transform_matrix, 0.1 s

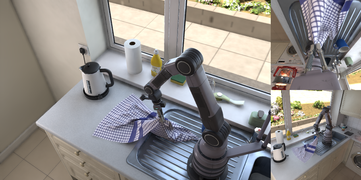R 208 181 238, -22 -17 -96, 85 -52 -11, 2. Camera -561 414 1272, 69 -10 -71, -22 -97 -7
matrix: 0.482 0.847 -0.223 0.208 0.837 -0.521 -0.168 0.181 -0.258 -0.106 -0.960 0.238; gripper: 0.002

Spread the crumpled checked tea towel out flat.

matrix: 0.516 0.807 -0.287 0.169 0.800 -0.574 -0.174 0.189 -0.306 -0.140 -0.942 0.201; gripper: 0.005
